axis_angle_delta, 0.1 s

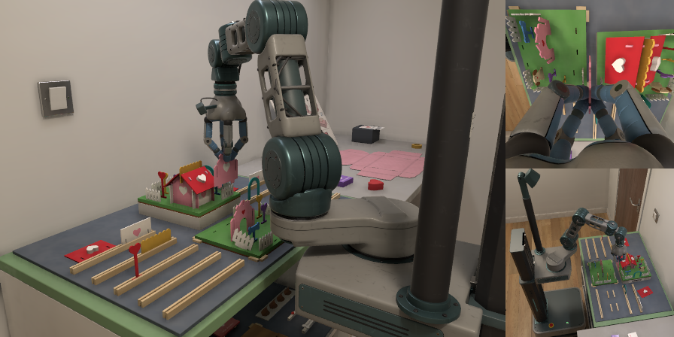R 520 -103 200, 1 0 -100, 71 -71 1, 4, tips 0 -11 157, 12 0 157, 0 11 157, -12 0 157. Base. Camera -152 761 470, 54 -80 -27, -83 -56 0

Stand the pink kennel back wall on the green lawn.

position: -2.6 4.7 -2.7; rotation: 0.22 0.97 0.04 0.5; gripper: 0.0; thumb: 0.0 1.2 -0.6; index: -1.9 0.0 -1.1; middle: 0.0 -2.1 -1.3; ring: 1.9 0.0 -1.2
base: 0.0 0.0 0.0
